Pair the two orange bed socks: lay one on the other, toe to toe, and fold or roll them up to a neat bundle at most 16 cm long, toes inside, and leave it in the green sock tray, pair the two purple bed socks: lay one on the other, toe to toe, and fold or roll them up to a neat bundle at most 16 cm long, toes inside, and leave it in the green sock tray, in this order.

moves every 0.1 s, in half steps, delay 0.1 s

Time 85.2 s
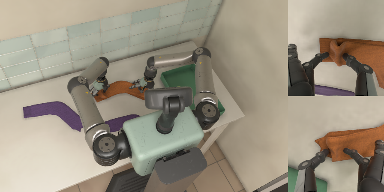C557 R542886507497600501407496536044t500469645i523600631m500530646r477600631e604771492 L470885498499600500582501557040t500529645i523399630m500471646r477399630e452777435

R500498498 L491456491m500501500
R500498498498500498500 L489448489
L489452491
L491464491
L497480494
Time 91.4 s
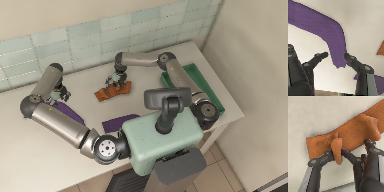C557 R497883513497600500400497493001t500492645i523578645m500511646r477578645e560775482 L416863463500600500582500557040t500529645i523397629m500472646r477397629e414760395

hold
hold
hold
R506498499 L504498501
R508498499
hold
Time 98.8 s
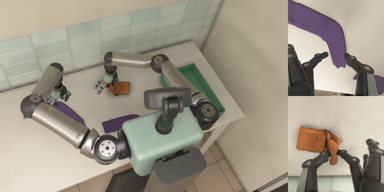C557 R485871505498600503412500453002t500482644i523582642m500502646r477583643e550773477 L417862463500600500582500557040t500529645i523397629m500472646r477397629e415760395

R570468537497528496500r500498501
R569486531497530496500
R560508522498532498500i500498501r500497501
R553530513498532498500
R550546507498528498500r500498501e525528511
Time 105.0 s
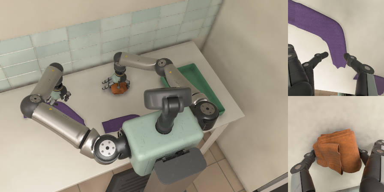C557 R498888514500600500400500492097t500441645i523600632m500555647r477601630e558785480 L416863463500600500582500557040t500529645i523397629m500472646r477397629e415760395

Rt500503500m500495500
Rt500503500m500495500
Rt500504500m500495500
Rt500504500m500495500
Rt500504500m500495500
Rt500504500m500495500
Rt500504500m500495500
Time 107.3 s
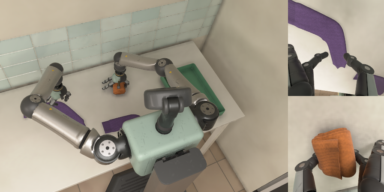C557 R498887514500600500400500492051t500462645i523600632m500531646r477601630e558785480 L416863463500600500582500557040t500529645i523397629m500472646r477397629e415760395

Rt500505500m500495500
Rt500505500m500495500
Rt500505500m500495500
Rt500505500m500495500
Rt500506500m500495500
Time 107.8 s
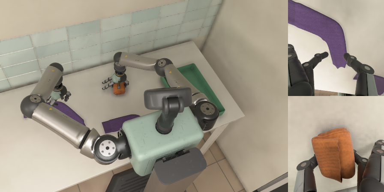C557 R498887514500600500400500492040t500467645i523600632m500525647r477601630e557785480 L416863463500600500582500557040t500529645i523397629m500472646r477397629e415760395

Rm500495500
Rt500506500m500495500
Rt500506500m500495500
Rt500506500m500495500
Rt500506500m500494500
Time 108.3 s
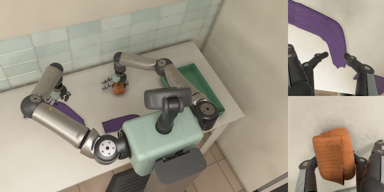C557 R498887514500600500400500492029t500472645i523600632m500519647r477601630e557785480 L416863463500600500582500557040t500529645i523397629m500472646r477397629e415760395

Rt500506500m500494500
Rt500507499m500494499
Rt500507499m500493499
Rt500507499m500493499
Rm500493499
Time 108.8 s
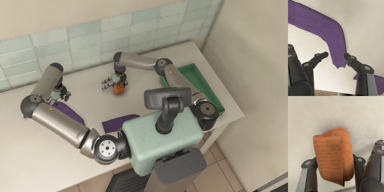C557 R498887514500600500400500491020t500478645i523600632m500515647r477601630e557785480 L416863463500600500582500557040t500529645i523397629m500472646r477397629e415760395

R508492497t500502499m500497499
R516478498t500512496i500501499m500481492r500499500e515478508
R524456501500498502500t500523490i500498501m500466481r500497503
R534434502t500530485i500495504m500458472r500494504
R544424504500498500500t500508497i500503497m500488495r500503497
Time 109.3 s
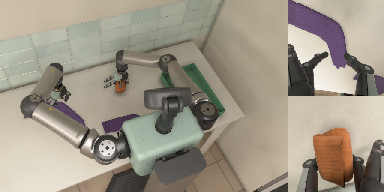C557 R502879514499600500400499491009t500483644i523595635m500510646r477597634e565777485 L416863463500600500582500557040t500529645i523397629m500472646r477397629e415760395

R554426505500496500500t500517493i500503497m500473486r500501499
R566436507500494500500t500527486i500501499m500461473r500494504
R580446508498492500500i500498502r500494505
R593462510498492500500i500497502r500493505
R599478511498492500500i500497502r500493504e585476511
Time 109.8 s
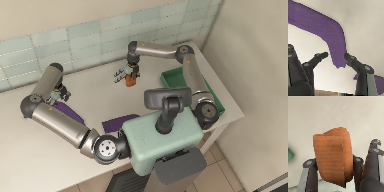C557 R518864517499600501401499485009t500483644i523593638m500510646r477593637e582768490 L416863463500600500582500557040t500529645i523397629m500472646r477397629e415760395

R603492512500492500500r500493504
R605498514500492500500i500496503r500493504
R607500514500492500500r500493504
R607500514498490500500i500498501r500493504
R605500512498490500500i500500499r500495503
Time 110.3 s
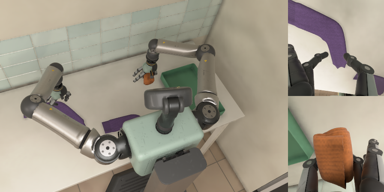C557 R546863521499600501402499478009t500483644i523588641m500510646r477583643e608764491 L417863463500600500582500557040t500529645i523397629m500472646r477397629e415760395

R605498512500492498500r500496501e571490485
R607498512500492498500r500498500
R605498512500490500500r500499500
R603500512500490500500
R605500514500492498500
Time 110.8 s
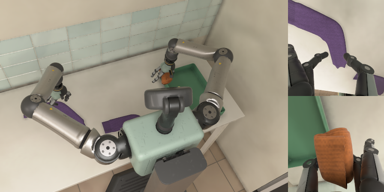C557 R574863524499600500405499469008t500484644i523584643m500510646r477578645e630763486 L417863463500600500582500557040t500529645i523397629m500472646r477397629e415760395

R605500514500492498500
R605498512500490500500e554500471
R605500512500490500500e550498470
R603506512502492498500
R589524510502492498500
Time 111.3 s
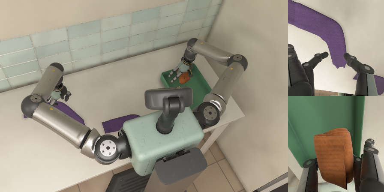C557 R602863529499600500408499462008t500484644i523584643m500510646r477578645e647763477 L417862463500600500582500557040t500529645i523397629m500472646r477397629e415760395

R568550507500494500500 L500500498
R542572503500496500500
R518580502500498498500e490542513
R504570499e482538516
R499550496
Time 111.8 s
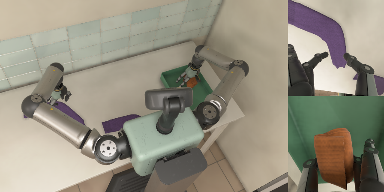C557 R615880531500600499409499458008t500484644i523584643m500510646r477578645e651771475 L417863464500600500582501557040t500529645i523397629m500472646r477397629e415761395

R498528498
hold
R498500498
hold
hold
hold
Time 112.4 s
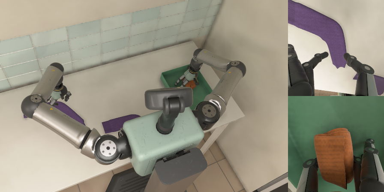C557 R615886530500600500409500458008t500484644i523584643m500510646r477578645e650774476 L417863464500600500582501557040t500529645i523397629m500472646r477397629e415760395

hold
R498496498
R496496497
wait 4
Ri500503498
Rt500517493i500507496m500471483r500504498
Rt500489502i500513491m500505500r500514493
Rt500463503i500513491m500541503r500518490
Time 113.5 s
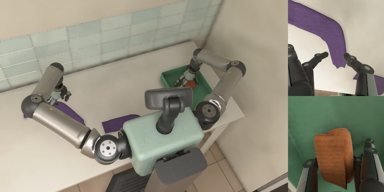C557 R614886530500600500409500458009t500484644i523584643m500510646r477578645e649774477 L417863464500600500582501557040t500529645i523397629m500472646r477397629e415760395

Rt500456500i500515488m500550500r500517489
R500498498t500460497m500546497r500511492
Rt500479497i500507494m500528495r500507494
Rt500492499m500507498r500504496
Ri500504496m500498500r500503497
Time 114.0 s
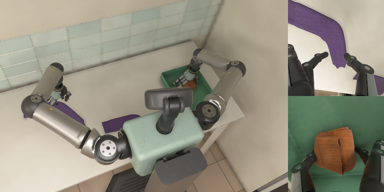C557 R615886530500600500409500458106t500439645i523599632m500563646r477600632e649774477 L417863464500600500582501557040t500529645i523397629m500472646r477397629e415760395

Ri500502498r500504497
Ri500502498r500503498
Ri500503497r500502498
hold
R500488498t500501500r500501499
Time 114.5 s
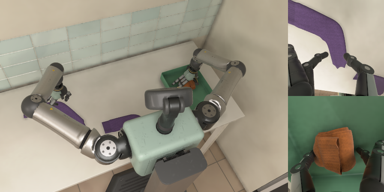C557 R615886530500600500409500458106t500437645i523600631m500561646r477602630e649774477 L417863464500600500582501557040t500529645i523397629m500472646r477397629e415760395

R500474498t500501500r500503497
R498452498r500503497
R499432496
R499420496
R499420496500500500500
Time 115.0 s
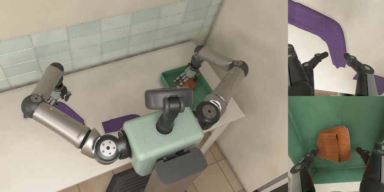C557 R615874530500600500409500458106t500438645i523600631m500561646r477600631e653770474 L417863464500600500582501557040t500529645i523397629m500472646r477397629e415760395

R500434498e505472495
R500450498
R498472498
hold
hold
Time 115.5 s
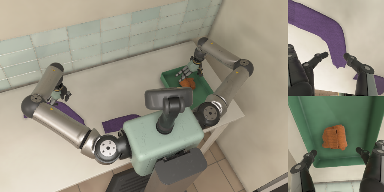C557 R615861530500600500409500458106t500438645i523600631m500561646r477600631e655765472 L417863463500600500582501557040t500529645i523397629m500472646r477397629e415760395

R500498498
Ri500502498m500498501r500502498
R489498492500504500500t500503500m500494501 L504498503t500496500m500504500
R474498486500510500500t500507500m500491500 L509498509500502500500t500496499i500501501m500507499r500501501
R451498477500516500500t500510500m500490500 L518500518500506500500t500500501i500501500m500500501r500501500
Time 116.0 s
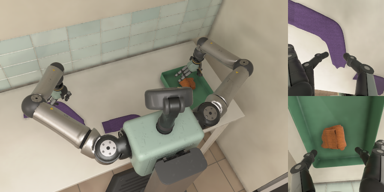C557 R613861530500600500408500460101t500439645i523600632m500558647r477600632e654765472 L417862464500600500582501557037t500528645i523397629m500474646r477397629e415760396

R430498467500524500500t500510500m500489500 L527500528500508500500t500498500i500501500m500501500
R417500459500530500500m500489500 L532498536500510500500t500493498i500501501m500511497r500501501
R411500456500532500500t500506500m500489500 L531498538500510500500t500499500i500499499m500501500r500498498
R407500456500532502500t500506500m500489500e456498529 L533498539502510500500r500496496
R409498458500532502500t500508500m500489500e450492530 L533498539502510500500t500502501i500499499
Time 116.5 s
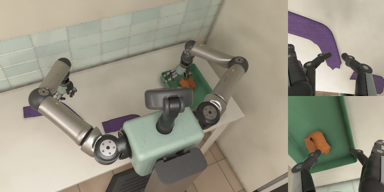C557 R593862520500600500401500484073t500450645i523600632m500541647r477600632e649766476 L425863473500600499587501550027t500524644i523398630m500480646r477400632e420761404

R407498456500534500500t500509500m500488500 L533498539500510500500
R407498456500534500500t500509500m500488500 L533498539500508500500
R407500456500534502500t500509500m500495500e436488530 L533498539500508500500
R407500456500534502500t500510500m500495500e428484529 L533498539500510500500
R409500456500532502500t500511500e426496527 L534500537502510500500
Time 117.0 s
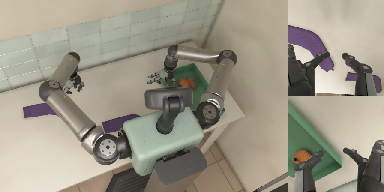C557 R568862509500600501401500515047t500462645i523600632m500527647r477600632e635764484 L434862485500600499591501542032t500526645i523397629m500476647r477401632e428761415

R409502454498532502500t500511500e424506524 L534502537502510500500
R413506458500532500500t500505499i500502498m500491498r500502498 L532508536500510500500
R415514459500532500500i500503497m500499500r500503497 L532512536500508500500
R414520461500530502500t500503500 L532518536502508500500
R420524461500528502500r500503498 L530524532502508500500
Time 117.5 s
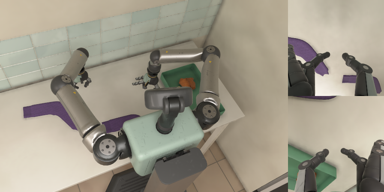C557 R544865498500600501410500544032t500472645i523599632m500521646r477599632e614765490 L442865496500600500594500534032t500526645i523397629m500476647r477401632e438763425

R426528462500526500500m500502500e419526505 L528530530502508500500
R430532465500526500500r500503497e425524504 L526532530502508500500
R443530472500520502500 L519530523502506502500
R458522478500514502500 L516522516502504502500
R478512487502508500500 L511512508
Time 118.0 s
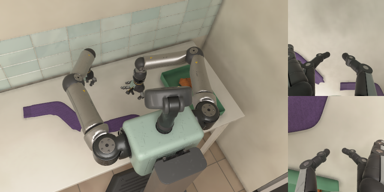C557 R525873489500600500422500563032t500474645i523599632m500524646r477602630e595772492 L449873504499600501596501527032t500526645i523397629m500476647r477401632e448770433

hold
hold
hold
hold
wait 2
R502500498 L499500494
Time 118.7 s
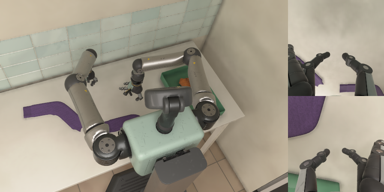C557 R524874488500600501423499564032t500474645i523599632m500524646r477602629e592773492 L450874505499600501596501527032t500526645i523397629m500476647r477401632e450771434

hold
hold
hold
B500501500
B500507500
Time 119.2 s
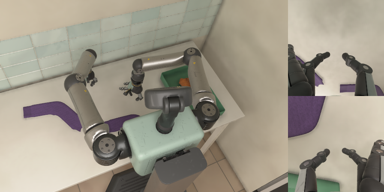C557 R524874488500600501423499564032t500474645i523599632m500524646r477602629e592773492 L449874504499600501596501527032t500526645i523397629m500476647r477401632e450771434

B499516500
L497498496 B498527500
B497537500
B497545500
B496553500
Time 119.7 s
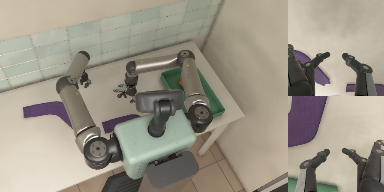C557 R512874482499600501423499564032t500474645i523599632m500524646r477602629e582773487 L438874498498600501596501527032t500526645i523397629m500476647r477401632e440771429

B496559500
B495563500
B495565500
B495568500
B495568500
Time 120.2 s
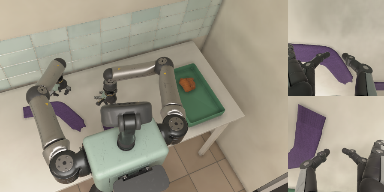C557 R483874467499600501423499564032t500474645i523599632m500524646r477602629e554773472 L409874483499600501596501527032t500526645i523397629m500476647r477401632e412771414

B495566501
B495563501
B496558500
R504498501 B496553500
B497545500
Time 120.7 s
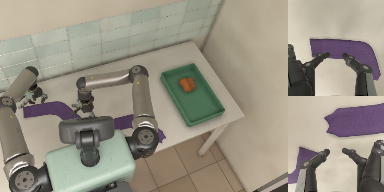C557 R452874450500600501423499564032t500474645i523599632m500524646r477602629e523773455 L378874466499600501596501527032t500526645i523397629m500476647r477401632e381771397

B497536500
L506498499500500500500 B498527500
B499517500
hold
hold
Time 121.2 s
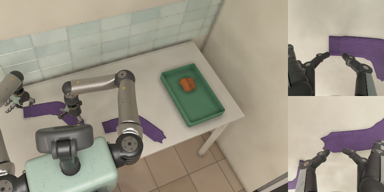C557 R438874443500600501423499564032t500474645i523599632m500524646r477602629e507773447 L364874459499600501596500527032t500526645i523397629m500476647r477401632e365772389

hold
hold
hold
hold
R500514498 L503514496
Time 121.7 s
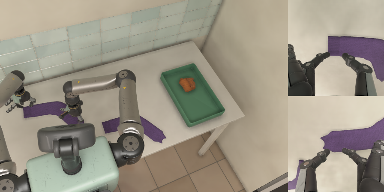C557 R439874444500600501423499564032t500474645i523599632m500524646r477602629e507773447 L365874460499600501596501527032t500526645i523397629m500476647r477401632e365772389

R504532499 L506530499
R508548499 L508548501
R508556499500502500500 L508554501500502500500
R504550497 L506548499
R503534496 L502532498
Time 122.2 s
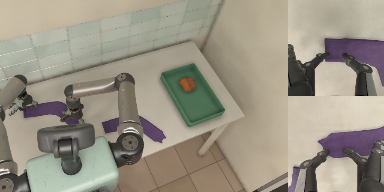C557 R440885444500600500424500565032t500474645i523599632m500524646r477602629e506779447 L366885460499600501597501526032t500526645i523397629m500476647r477401632e369778391

R501514496 L501516496
R503506496
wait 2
R500504498m500500501
hold
R502502498
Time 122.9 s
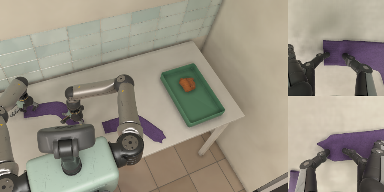C557 R440887443500600501424499565031t500475645i523599632m500524646r477602629e506782446 L366888460499600501597501526032t500525645i523397629m500476646r477401632e371782391

hold
Rt500498500
hold
R500504500t500501500m500498500 Lt500499500m500501500
Rt500504500m500495500 L504504497t500496500m500505500
R498502502 L506504497
R498502502t500504500m500495500 L506504497t500496500
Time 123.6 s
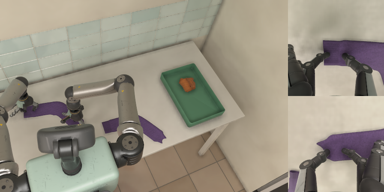C557 R440887444500600501424499565029t500475645i523599632m500522646r477602629e506782446 L366888460499600501597500526030t500525645i523397629m500477646r477401632e371782391

R498502502t500504500m500495500 L506504497t500496500m500504500
R498502502m500496500 L506504497t500496500m500504500
R496502501t500504500m500496500 L506504497t500496500m500504500
R496502501m500496501 L506504497t500497501m500504501
R496502503t500503501m500496501 L506504497t500497501m500504501
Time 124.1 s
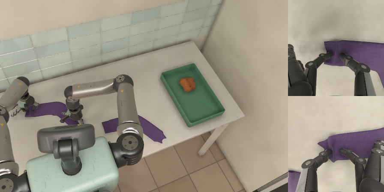C557 R439887444500600501424499565017t500481644i523599632m500515646r477602629e505782446 L368888461499600501597500526017t500519644i523397629m500484646r477401632e372782392

Rt500503501m500496501 L506504497t500497501m500504501
R498502502t500504500m500495500 L506504497t500496500m500505500
R496504501t500505500m500495500 L506504497t500496500m500505500
R496504501t500505500m500495500 L506504497t500496500m500505500
Rm500495500 Lt500496500m500505500
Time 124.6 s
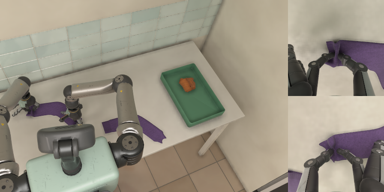C557 R437887445500600501424499565005t500485645i523599632m500508646r477602629e504782446 L369888461499600501597501526006t500514645i523397629m500490647r477401632e373782392

Rt500504500m500496500 Lt500496500m500505500
Rt500504500m500495500 Lt500496500m500505500
R502504500t500501500m500498500 Lt500495500m500501499
Rt500512495i500502498m500482491r500497502 Lt500490496i500503502m500517492r500498498
Rt500522488i500499501m500468479r500494505 Lt500479489i500506505m500532480r500501500
Rt500529482i500496503m500459468r500494505 Lt500472482i500506505m500543468r500503503
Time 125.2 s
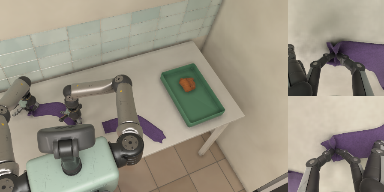C557 R437887446500600501424499565000t500488645i523598633m500505647r477600631e503782446 L370888461499600501597500526000t500510645i523399630m500493647r477402633e373782392

R502500498t500529483i500495504m500460469r500494505 L503502494i500506505r500504503
R506486499500500500500i500494504r500494505e502484502 L507488495i500506505m500542469r500504503
R510466501i500494504r500493505e512476504 L511468495i500507505r500504503
R514442500i500495503r500493504e520468505 L514442498i500507504r500505503
R521426497i500494504r500493504 L521424497i500507504r500503502
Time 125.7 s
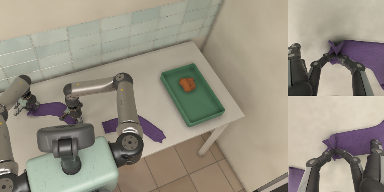C557 R438883446500600500424500565000t500489645i523590639m500504647r477591638e505779446 L371884461499600501597501526000t500510645i523409638m500493647r477408638e371779392

R527420497498500502500i500494504r500493504e534448504 L529418496498500500500i500507504r500502501e502474500
R532420500i500495503r500493504e534432500 L535418496i500507504r500503502e512456504
R540424503i500498501r500493504e539430497 L541422497i500507504
R544428502m500464472e537432493 L546424500i500506503r500503502
R538442499t500525485i500499500r500497501e531450492 L540440499r500501501
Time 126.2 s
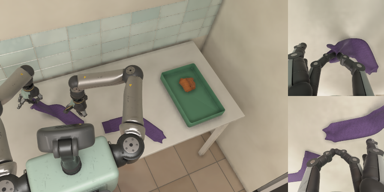C557 R447862447499600500424499565000t500491644i523584643m500501645r477581644e515764447 L380862462499600500597501526000t500510645i523419644m500493647r477413641e370765391

R526460499m500463471e523468493 L529458498
R512482500i500498501r500499500e508490497 L514480498r500499499
Ri500497501 Lr500498498
R498498498i500497501
Rt500523486i500495502m500466474r500497502
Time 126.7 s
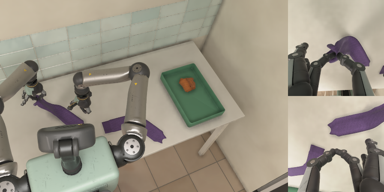C557 R452855447499600500424500565000t500491644i523581644m500502646r477578645e522756445 L385855462499600500597501526000t500510645i523422645m500493647r477416643e372760391

Rt500517490i500493503m500474482r500493503 L499498494
Rt500510494i500493503m500483489r500493503
Rt500503497i500493503m500492495r500493503
Rt500498499m500500499r500497501
Ri500506497r500507497
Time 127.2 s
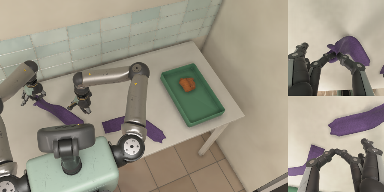C557 R452855447499600500424500565000t500490643i523572648m500503645r477570648e521756445 L385855462499600500597501526000t500510645i523422645m500493647r477417643e372760391

Ri500512494r500514494
Ri500514494r500514494
R493508493500496500500t500498500i500511494m500503500r500512493
R481520487500494498500t500490501i500513492m500513502r500512492
R468538482500490498500t500485501i500513491m500521502r500513491
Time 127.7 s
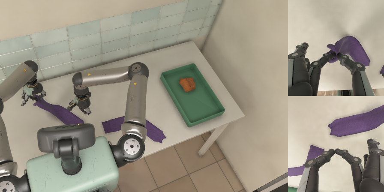C557 R451856446499600499423500563000t500487643i523586641m500505645r477586641e521756445 L385855462499600500597501526000t500510645i523422645m500493647r477417643e372760391

R459554476500486498500t500486501i500512492m500519501r500512491
R461566477500486498500t500492501i500509493m500511500r500509494
R468570480500488498500r500506496
R481560487i500502498m500501500r500504497e460534499
R493544493i500504496r500501499
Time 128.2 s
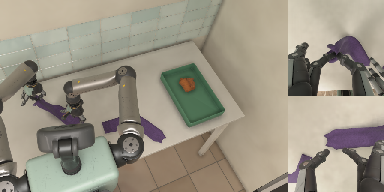C557 R442873441502600499416502555034t500473645i523600632m500525647r477602630e507765447 L385855462499600500597501526000t500510645i523422645m500493647r477417643e372760391

R498524498502498500500i500504496
Rt500501500m500499500
Ri500503498
hold
hold
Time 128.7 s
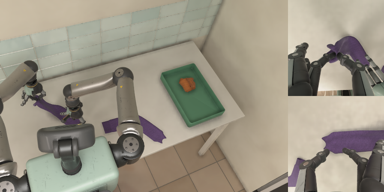C557 R441877441502600500416502554033t500474645i523601631m500525647r477602629e504768446 L385855462499600500597501526000t500510645i523422645m500493647r477417643e372760391

R500506498500498500500
R500518498500494502500
R498532500500488502500
R498538502500486500500
R498536498500488500500
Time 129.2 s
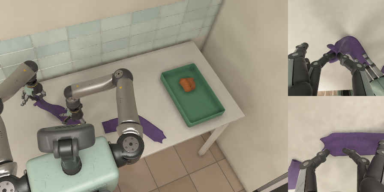C557 R441882442501600499412502548033t500474645i523602629m500524647r477602629e504771446 L385855462499600500597501526000t500510645i523422645m500493647r477417643e372760391

R500528498
R500516498500498500500
hold
hold
hold
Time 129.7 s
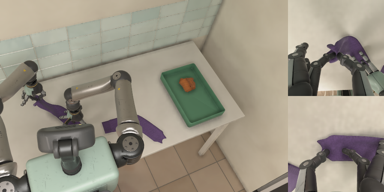C557 R440887442501600499411501545032t500474645i523602629m500524646r477602629e502775446 L385855462499600500597501526000t500510645i523422645m500493647r477417643e372760391

R500502498m500500501
R498502500t500504500m500496500
R496502499t500505500m500496500
R496502499m500496500
R496502499t500505500m500496500
R496502499t500505500m500496500
